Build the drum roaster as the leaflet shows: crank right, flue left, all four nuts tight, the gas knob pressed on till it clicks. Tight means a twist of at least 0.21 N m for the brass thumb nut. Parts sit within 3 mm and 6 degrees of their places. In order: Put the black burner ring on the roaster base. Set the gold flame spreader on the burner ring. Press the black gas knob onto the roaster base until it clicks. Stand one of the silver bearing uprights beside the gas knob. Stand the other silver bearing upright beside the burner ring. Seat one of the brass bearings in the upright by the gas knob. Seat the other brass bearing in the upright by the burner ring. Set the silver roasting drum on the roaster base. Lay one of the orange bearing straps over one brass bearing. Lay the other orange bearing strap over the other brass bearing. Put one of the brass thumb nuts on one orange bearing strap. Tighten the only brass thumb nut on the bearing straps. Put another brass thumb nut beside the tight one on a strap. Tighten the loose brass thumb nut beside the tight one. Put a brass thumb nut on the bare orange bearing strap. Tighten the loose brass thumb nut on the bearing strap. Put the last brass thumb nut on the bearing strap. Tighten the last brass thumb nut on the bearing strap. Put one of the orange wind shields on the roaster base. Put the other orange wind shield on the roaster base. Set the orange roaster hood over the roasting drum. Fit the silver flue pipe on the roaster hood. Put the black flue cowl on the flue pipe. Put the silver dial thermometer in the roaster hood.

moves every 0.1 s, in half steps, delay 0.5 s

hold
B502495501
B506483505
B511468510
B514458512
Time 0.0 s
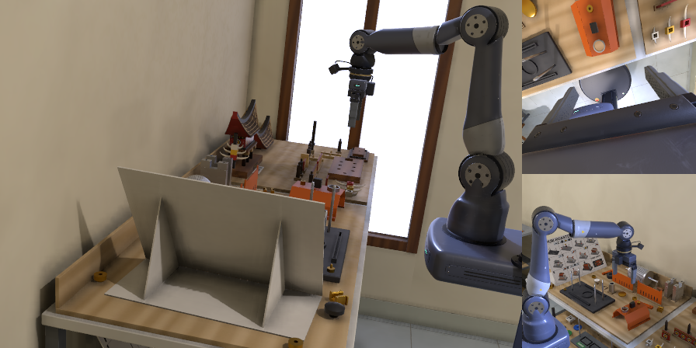C516 R579581695500600500523500597110e642502644

B515457512
B512464511
B508477507
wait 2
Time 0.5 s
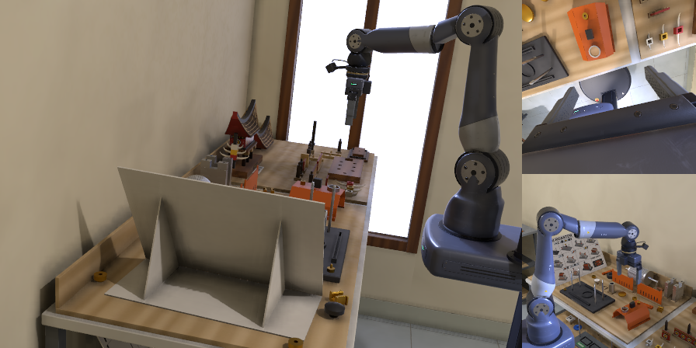C516 R576581706500600500520500598110e641502656

hold
R502500501
hold
hold
hold
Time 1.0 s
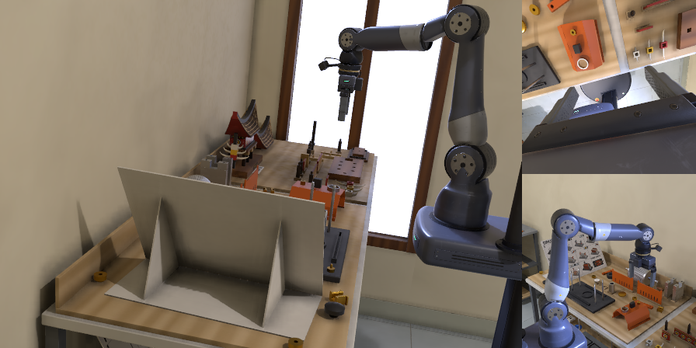C516 R573581715500600500518500598110e639502666

R487488484499496502466
R473480464497492503500
R456498443497488503500
R444524427498484506500
R436538418498484506500
R433538415498484506500
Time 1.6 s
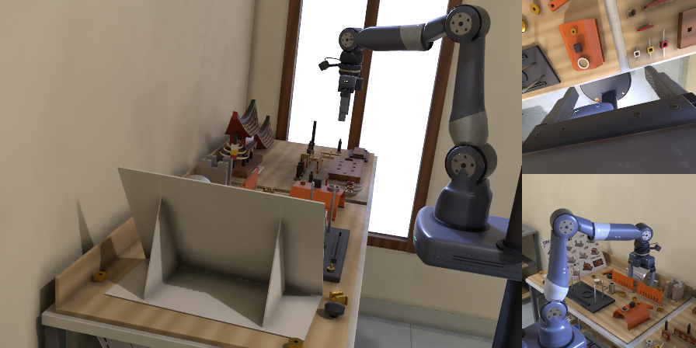C516 R572581714500600500518500598110e639502666

R431538417495484506500
R430538418495482506500
R429538420496482507500
R429538420498484509500
R432540420498484509500
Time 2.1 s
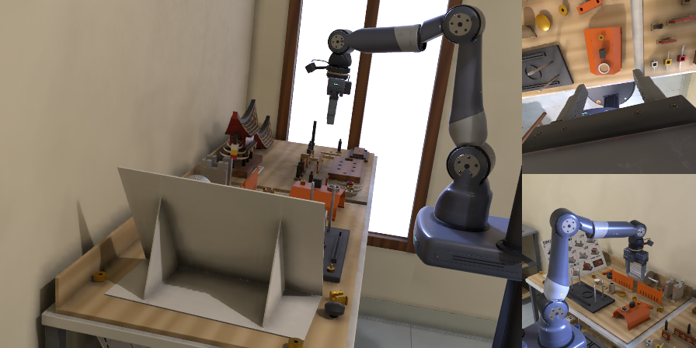C516 R558585696496600498505502600076e633503664

R433540421496484507500
R432538423496484507500
R430536424498484509500
R432536423498482509500
R436538421496482507500
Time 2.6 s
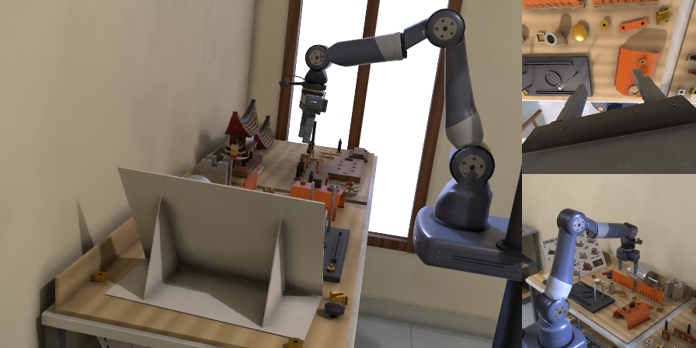C516 R538596674491599494489505599076e619508661

R436538421498484509500
R436540421498484509500
R433538421498484509500
R432536425498484509500
R432538423500484510500
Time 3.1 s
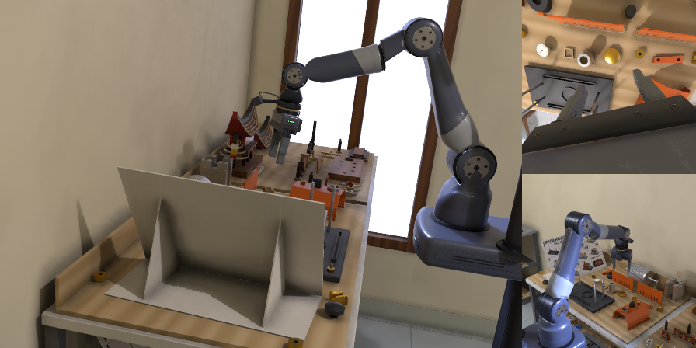C516 R519607652487599491472505596076e604516655

R435538422500484510500
R433542424500484510500
R435548431498484509500
R448554447499486507500
R464556462499490507500
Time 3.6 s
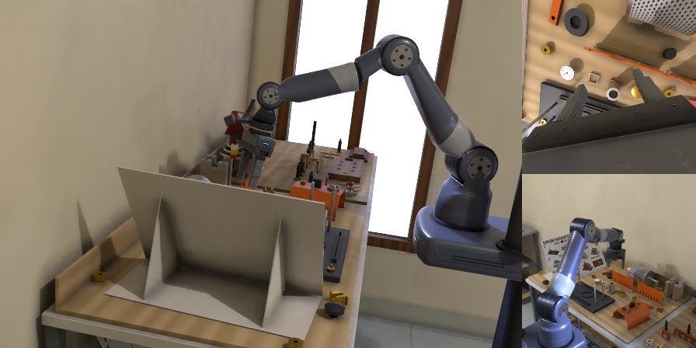C516 R501618630482597487458504590076e588530646

R474554478499494504500
R483546489
R493528496
hold
hold
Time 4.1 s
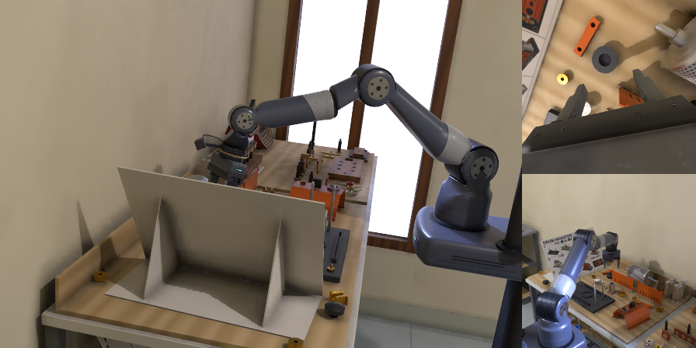C516 R484632611477596484445501584076e576549637

hold
R502498501
R502500501
R497514497
R492526494500500503500
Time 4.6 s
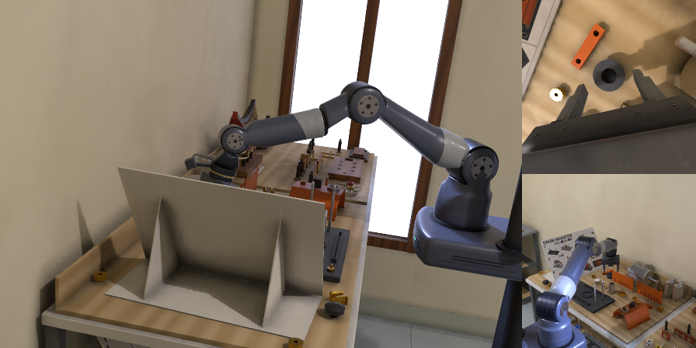C516 R481640609477596483444500583076e573555636

R491532492
R494528495
R497516497
hold
hold
R503498503500500500471
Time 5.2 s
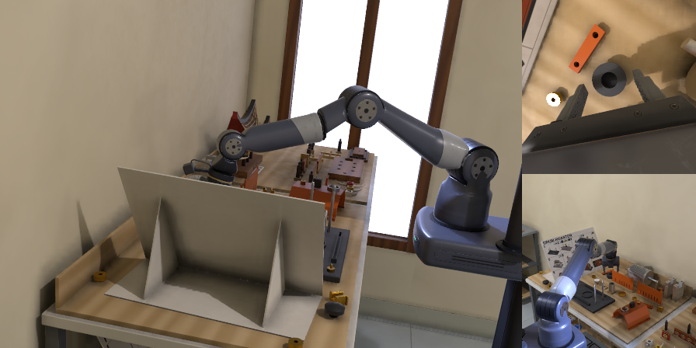C516 R479645608476596484444500583076e572560635

hold
hold
hold
hold
hold
hold
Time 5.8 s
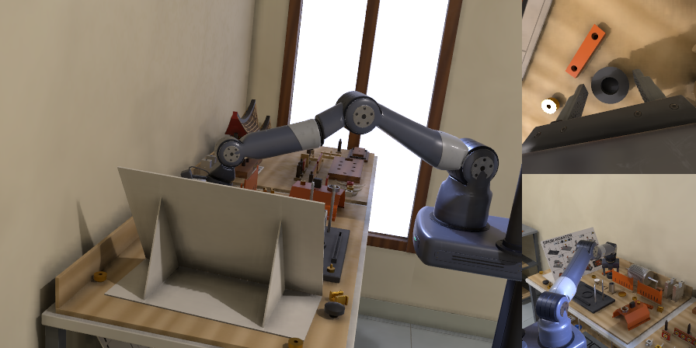C516 R479648607476596484444500583072e571562635

hold
hold
hold
R503494503
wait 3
R503470500
R504440501
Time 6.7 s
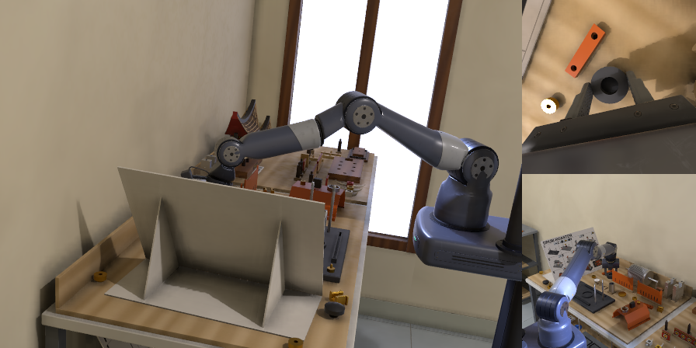C516 R479648607476596484444500583056e571561635

R504412501
R507400501
R516396503500504500500
R530406504500510500500
R559438507500516500500
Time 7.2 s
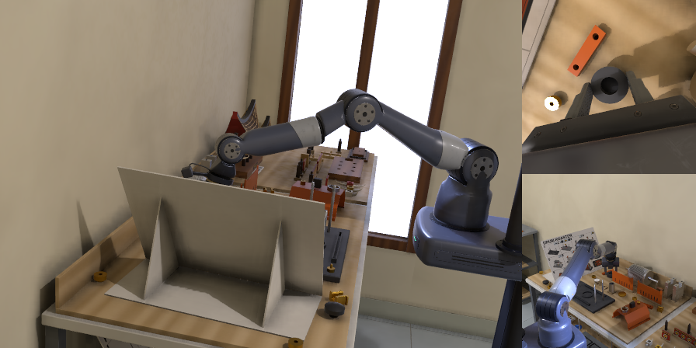C516 R479641607476596484444500583056e572558635

R588474510500520500500
R601504513500518500500
R599522515500516497500
R598530517500514497500
R601528516500514500500
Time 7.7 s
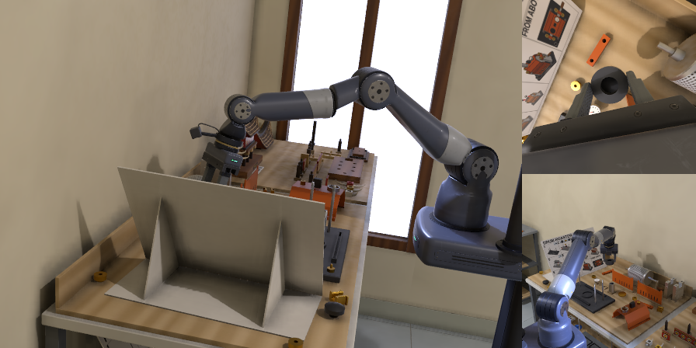C516 R486618608474596486450500586056e581540636

R602526515500514500500
R603528513500514500500
R601528513501514498500
R602528512500516497500
R598530511498516499500
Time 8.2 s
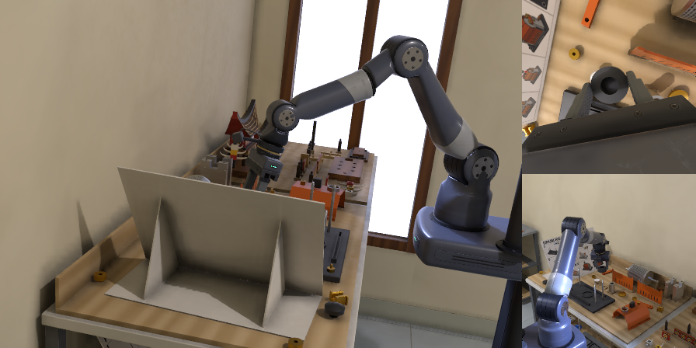C516 R513624611472595489464500593056e598522638

R590532510500514500500
R567534507500510500500
R540534505500506500500
R520522504501504498500
hold
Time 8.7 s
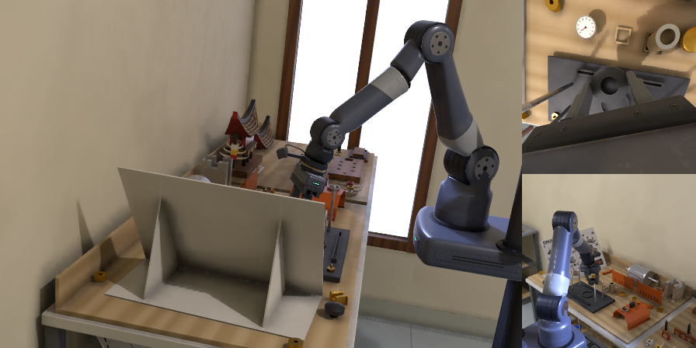C516 R540632614471596493478500597056e611513638

R502500501
hold
hold
R500498500
R498498499497500500500
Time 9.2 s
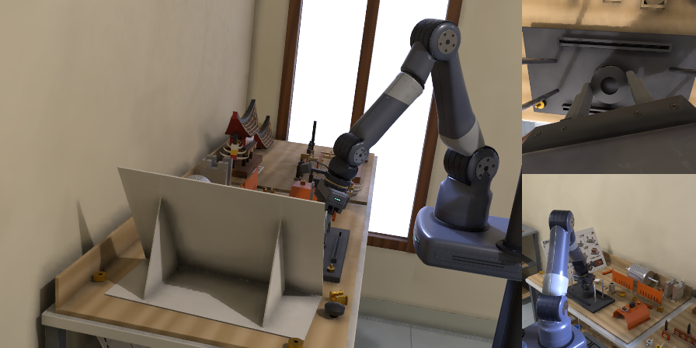C516 R551639615471596496483499599056e612513637

R500500500
R502502501500500500500
R502506501
R502508501
R502510501
R502510501
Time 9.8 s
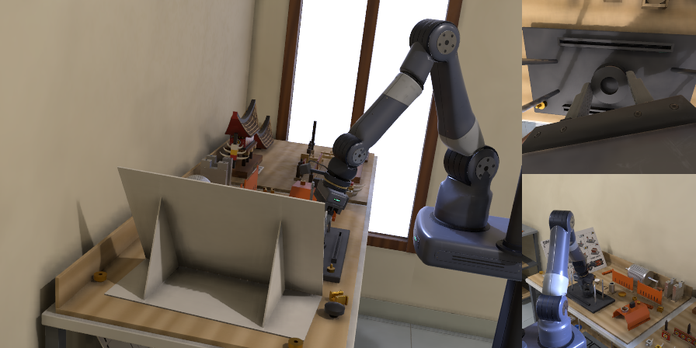C516 R550640615471596495483501599056e612513637

R500510503
hold
hold
R502498501
hold
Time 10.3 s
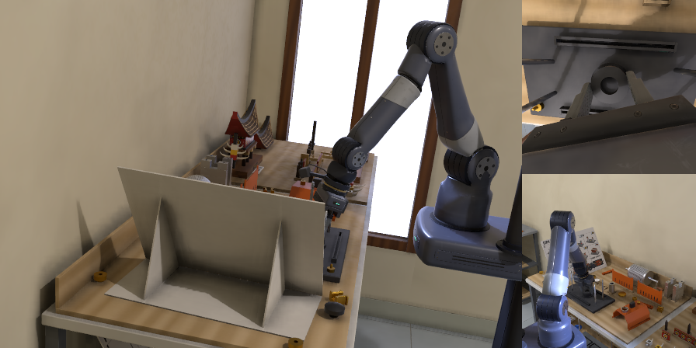C516 R550642615472596495484500599056e610515636

hold
hold
hold
hold
R502500501500500500514
R502500501500500500510
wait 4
R506474502
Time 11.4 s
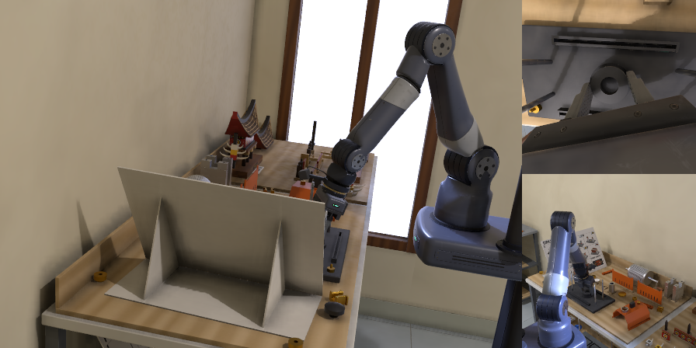C516 R550643615472596495484500599066e609515635

R509448505500500500492
R504424508
R491412514
R481412523498504496500
R472422537499510492500
R458448554499514486500
R445476569498518483500
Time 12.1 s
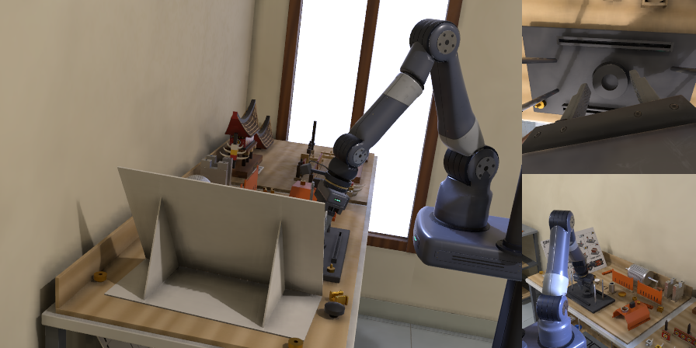C516 R551636615472596495484500599058e616510639

R440506575500518484500
R440526575500518487500
R439534574500516487500
R440536569500516487500
R444540565500516487500
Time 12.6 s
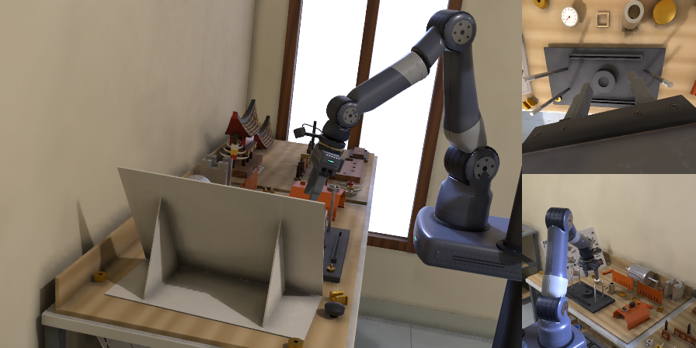C516 R543617625479598496492502600058e619508646

R450546560503516487500
R464552546503514490500
R477556531502512491500
R489554517
R495548509
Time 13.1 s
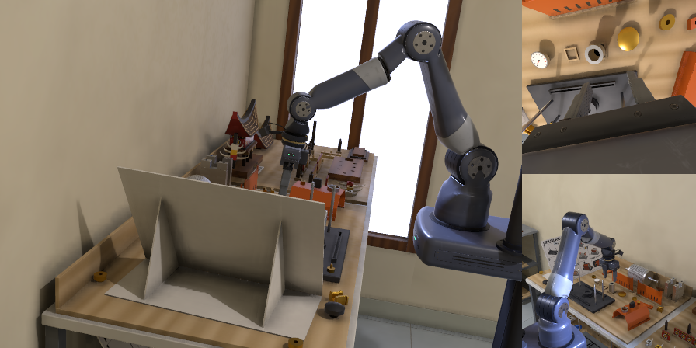C516 R526624645492600498508503600058e599519652

R499526504
R502508501
hold
hold
R502512501
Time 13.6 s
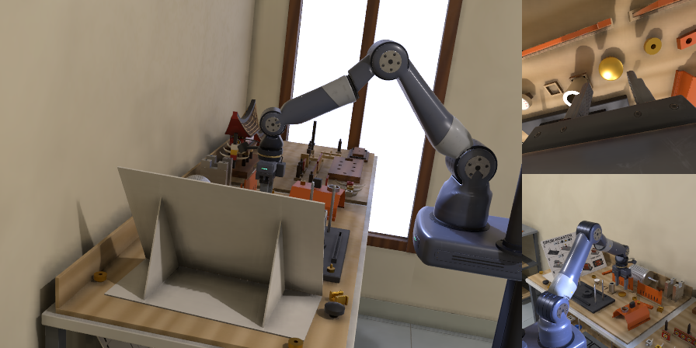C516 R519639654501600500518500598058e586531655

R502526504
R502530504
R500526503
R502516501
hold
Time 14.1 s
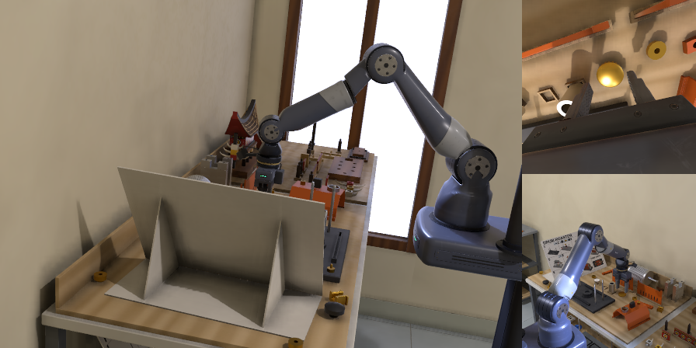C516 R518642654500600500518500598058e586532655

hold
R502498501500500500479
hold
hold
hold
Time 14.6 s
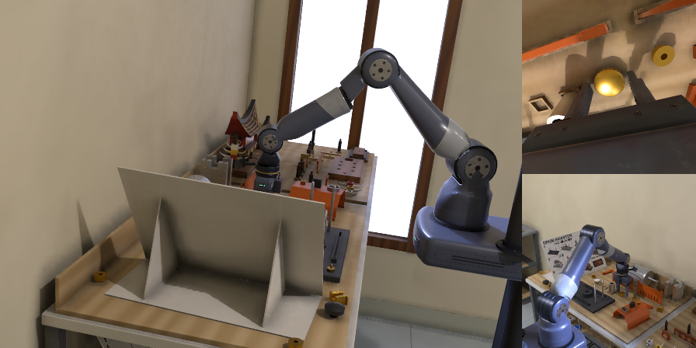C516 R518648655500600500518500598058e583535655

hold
hold
R503470500
R507442498
R518422484
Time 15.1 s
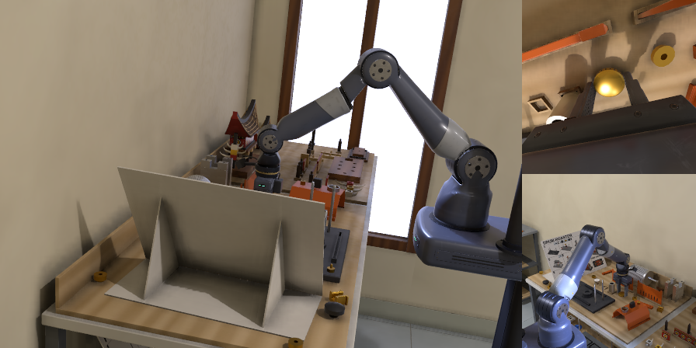C516 R518648655500600500518500598047e583535655

R534418468500502500500
R549434447
R562460429500502500500
R569480420498504499500
R569492420
R568498418500502500500
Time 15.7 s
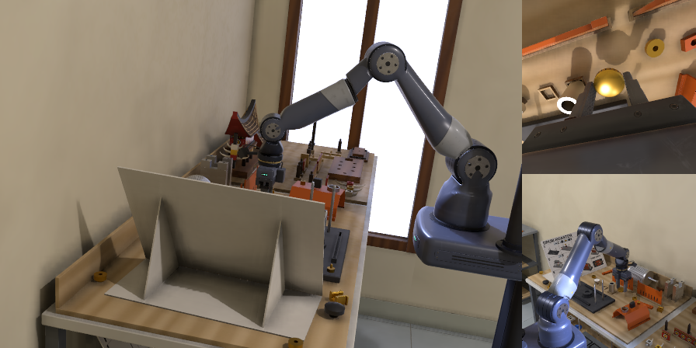C516 R521636652500600500518500598047e591526653

R566500420500502500500
R563508425
R555522434498502499500
R534536456
R518542478
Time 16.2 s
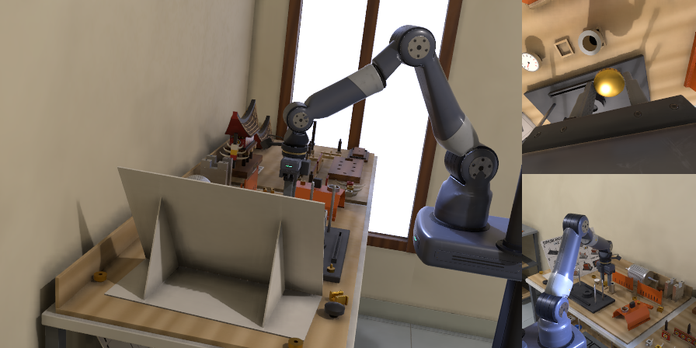C516 R538628632500600500521500598047e604516644

R507528495
hold
hold
hold
R502498501
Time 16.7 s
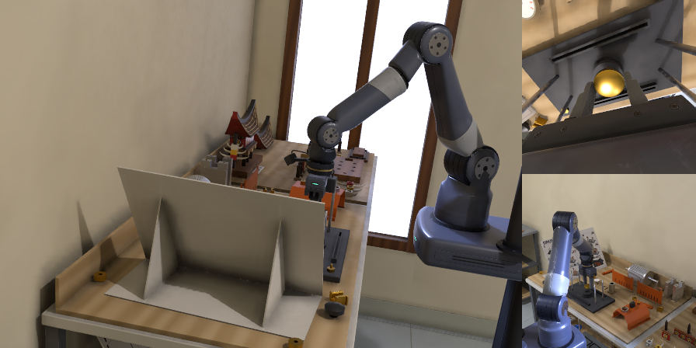C516 R551634615500600500522500597047e606516636

hold
R503502503
R502506504
R500508503
R502510501
R502510501
R503508503
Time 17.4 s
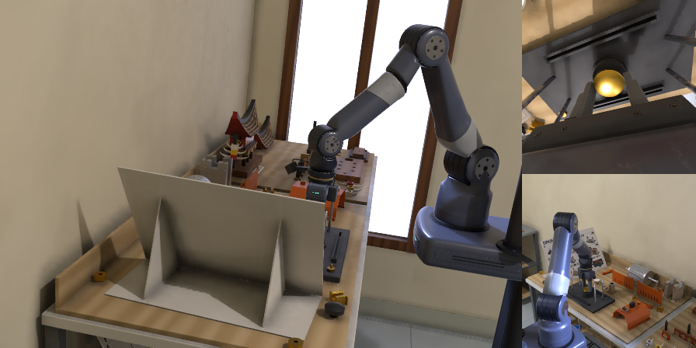C516 R551637615500600500522500597047e606517636

hold
hold
R502498501500500500514
R502498501500500500509
hold
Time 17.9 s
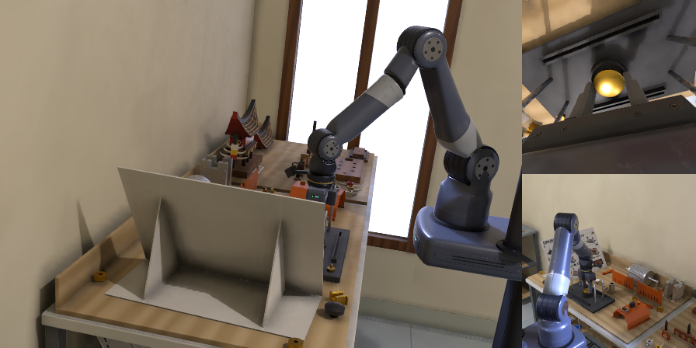C516 R551640615500600500522500597047e604518635

hold
hold
hold
R499470502
R492442506500500500490
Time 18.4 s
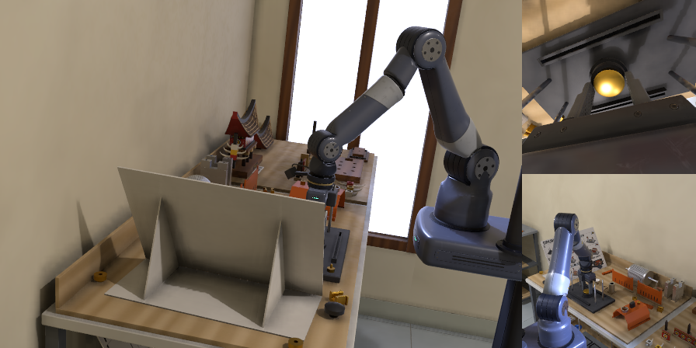C516 R551640615500600500522500597056e604518635

R473434527500496500500
R449440546500492500500
R432454560500490500500
R427470569501490498500
R424478572500490500500
R424480572500490500500
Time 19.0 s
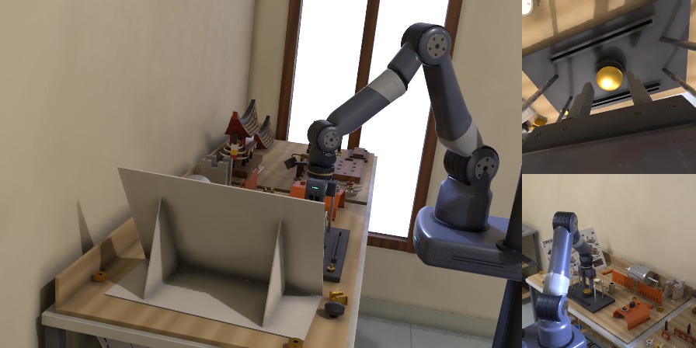C516 R548631617500600500521500598045e608515638

R423480571502490501500
R421480573502490501500
R420482574500490500500
R419484576499490502500
R420484574500490503500
